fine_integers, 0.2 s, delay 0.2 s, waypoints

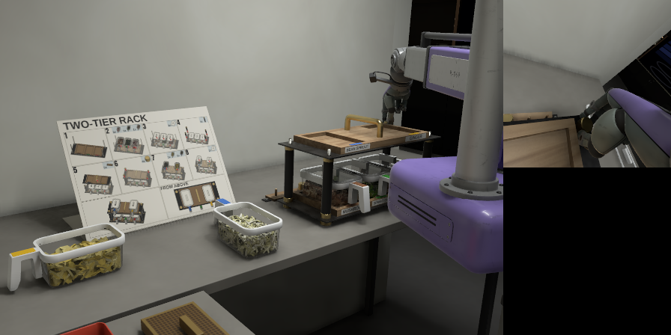R 775 -129 1001, 0 0 -100, 95 -32 1, 19, tips 14 33 121, 25 67 123, 3 68 124, -8 29 65, -17 31 57. Base. Camera -608 609 1274, 94 -20 -27, -21 -98 0
77469,-12937,100087,25432,18335,14,1931,1401,3312,12093,2512,6724,12346,332,6763,12365,-753,2860,6465,-1706,3107,5685,0,0,0

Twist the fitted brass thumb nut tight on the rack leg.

77631,-13136,100260,25045,18928,-55,1985,1398,3299,12054,2463,6751,12330,323,6815,12351,-761,2796,6484,-1632,3024,5809,5,9,2
